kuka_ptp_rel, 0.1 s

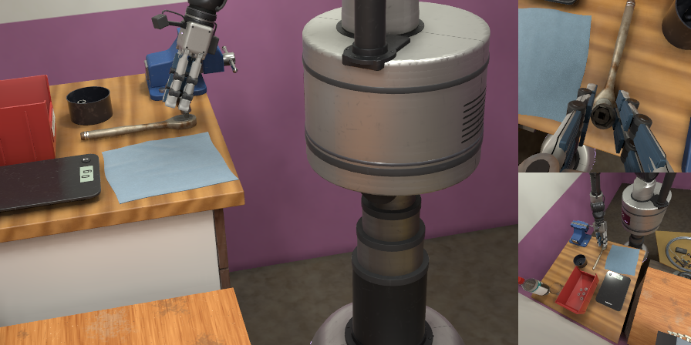R joints -7 44 128 102 23 40, 418 144 64, 15 40 -90, 73 -66 -17, 30. Torso joints 205. Camera -617 1329 731, 51 -71 -48, -83 -55 -6

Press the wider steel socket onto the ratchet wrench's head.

PTP_REL {A1 -0.12, A2 0.15, A3 1.66, A4 7.67, A5 1.30, A6 -8.03}
GRIP(0.0)
